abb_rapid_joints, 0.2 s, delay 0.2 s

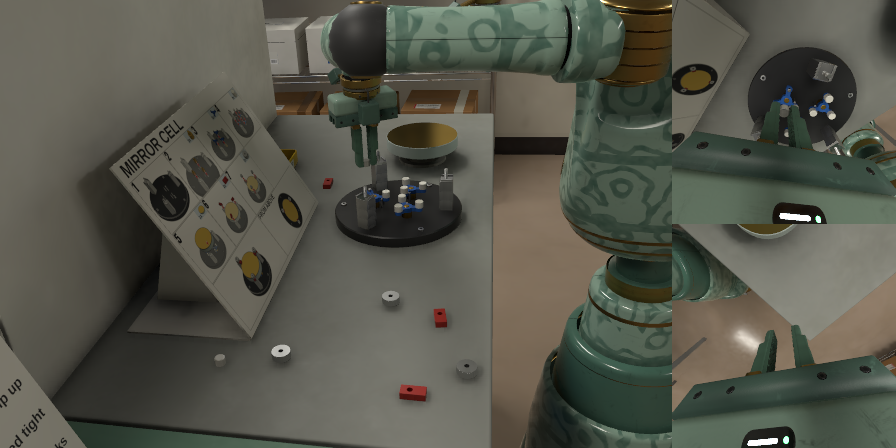R joints 106 72 -103 122 -121 104 -55, 388 -330 158, 0 0 -100, 95 -31 0, 22. L joints 100 29 -106 98 120 -92 48, 473 120 111, 0 1 -100, -73 -68 0, 13. Torso joints 370. Base. Camera -18 1125 587, 43 -77 -48, -89 -45 -8
T_ROB_R: MoveAbsJ [106.1,71.6,-102.8,121.6,-121.2,103.8,-54.6], vmax, fine, tool0;
T_ROB_R: g_MoveTo 21.8;
T_ROB_L: MoveAbsJ [100.4,28.9,-105.6,97.9,119.6,-91.6,48.4], vmax, fine, tool0;
T_ROB_L: g_MoveTo 13.1;
Set_torso [370.0];
Set_base [0.0,0.0,0.0];

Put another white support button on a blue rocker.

T_ROB_R: MoveAbsJ [106.1,71.7,-102.8,121.5,-121.1,103.7,-54.7], vmax, fine, tool0;
T_ROB_L: MoveAbsJ [95.5,26.4,-106.1,95.2,113.9,-87.9,47.9], vmax, fine, tool0;
T_ROB_L: g_MoveTo 0.0;
Set_base [0.1,0.1,0.0];
